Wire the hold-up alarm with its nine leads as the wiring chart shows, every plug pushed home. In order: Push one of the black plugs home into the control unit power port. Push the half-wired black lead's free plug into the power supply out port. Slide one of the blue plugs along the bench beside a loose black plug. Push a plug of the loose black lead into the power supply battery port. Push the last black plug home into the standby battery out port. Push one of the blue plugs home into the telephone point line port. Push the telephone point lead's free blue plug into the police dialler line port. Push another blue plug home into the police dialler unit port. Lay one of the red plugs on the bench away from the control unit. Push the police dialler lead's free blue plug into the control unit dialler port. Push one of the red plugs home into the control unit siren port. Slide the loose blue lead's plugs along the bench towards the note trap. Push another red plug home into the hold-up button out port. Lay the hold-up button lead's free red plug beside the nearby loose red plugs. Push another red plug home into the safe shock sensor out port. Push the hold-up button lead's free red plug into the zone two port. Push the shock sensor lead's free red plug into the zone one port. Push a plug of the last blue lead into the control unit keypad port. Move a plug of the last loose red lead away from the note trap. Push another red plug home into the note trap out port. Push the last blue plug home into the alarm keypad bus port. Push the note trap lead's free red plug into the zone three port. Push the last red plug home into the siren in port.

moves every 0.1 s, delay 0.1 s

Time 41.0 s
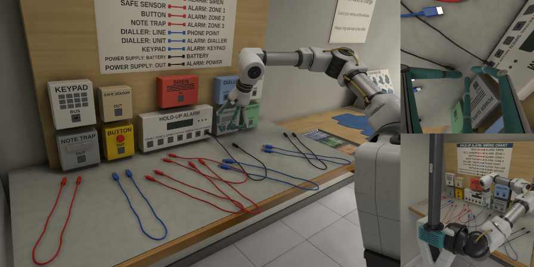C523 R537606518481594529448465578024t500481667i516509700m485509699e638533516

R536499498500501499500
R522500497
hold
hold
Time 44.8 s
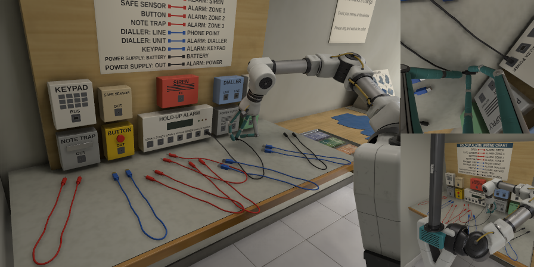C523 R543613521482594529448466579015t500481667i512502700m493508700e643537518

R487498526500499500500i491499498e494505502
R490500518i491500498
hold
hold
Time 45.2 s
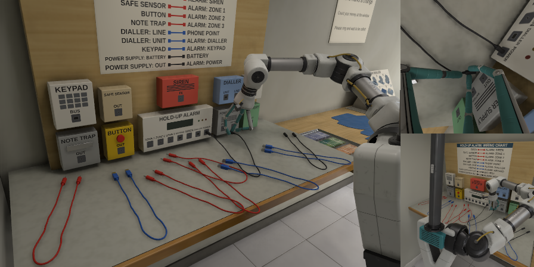C523 R539613530482594528448466578016t500481667i513501701m494509699e641538518

R499499500
hold
hold
hold
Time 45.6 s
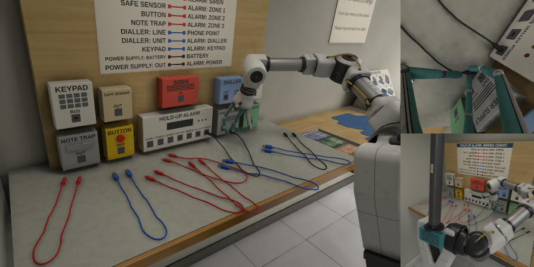C523 R539613530482594528448466578016t500481667i513501701m495510699e641538518

hold
hold
R505494486
R510491473
R515495460
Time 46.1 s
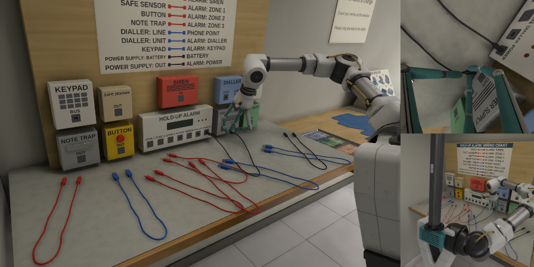C523 R539612529482594529448466578016t500481667i513501701m495510699e642537518

R516504456500501500500
R513519466
R508528479e500507503
R504529491
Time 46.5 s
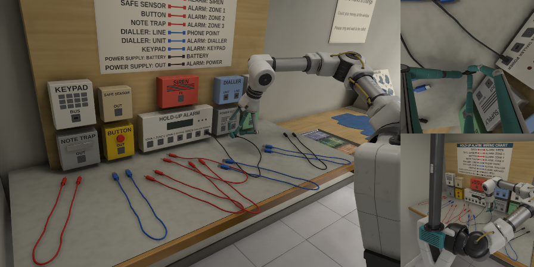C523 R544614517482594529448466578016t500481667i513500701m496511699e643537518

R502524496
R501514498
R501507498
hold
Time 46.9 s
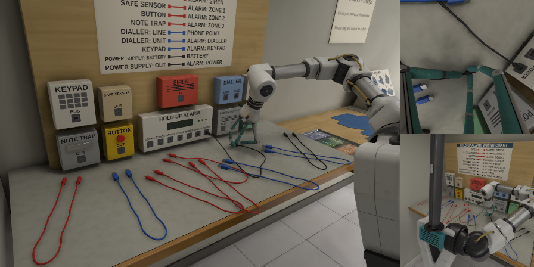C523 R544622515482594529448466579016t500481667i512500700m496512699e642539518

hold
hold
Ri505503499m495503499
hold
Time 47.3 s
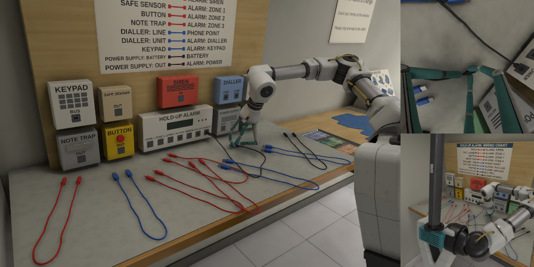C523 R544622515482594529448466579017t500481667i512500700m496512699e642539519

Ri505503499
Ri507504500m493504500
Ri504504501m493502501
Ri502505501m493499501
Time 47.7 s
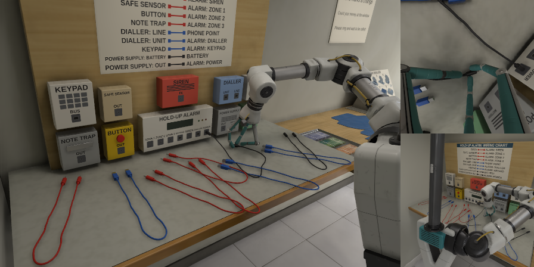C523 R545622515482594529448466579026t500481667i520504699m488516698e642539519

Ri499505500m495496501
Rm497496500
Rm498497500
Ri500501500
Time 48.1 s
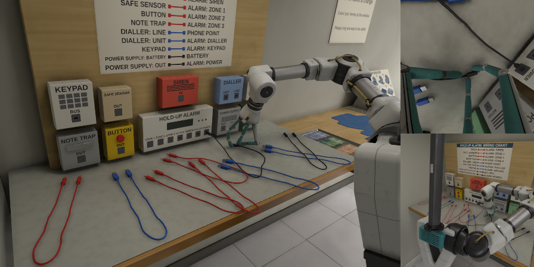C523 R545622515482594529448466579029t500481667i519510700m482512699e642539519

Ri500501500m499499500
hold
hold
R501486498
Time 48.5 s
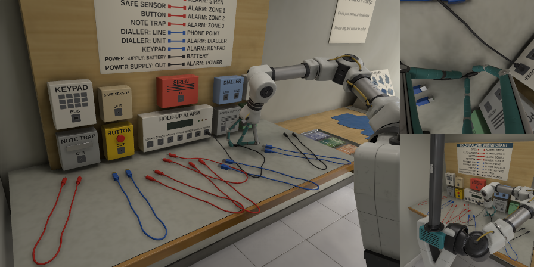C523 R545622515482594529448466579029t500481667i519511700m481511699e642539519

R501473497
R503461496
R505459495
R505465499
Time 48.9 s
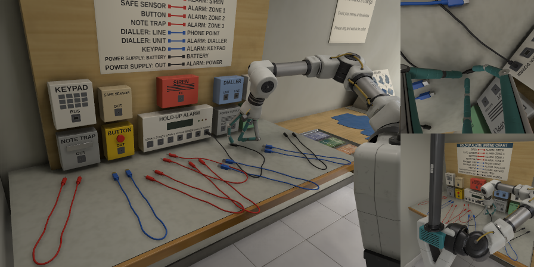C523 R545615515482594529448466579029t500481667i519511700m481511699e644536517

R505475502
R503486503
R502493502
hold
